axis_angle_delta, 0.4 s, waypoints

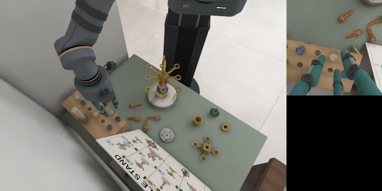R 561 -262 147, 0 0 -100, -43 90 0, 40. Base. Camera 792 -32 706, -48 -17 -86, -21 97 -7

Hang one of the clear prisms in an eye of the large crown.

position: 0.2 -0.2 -3.6
base: 0.0 0.0 0.0
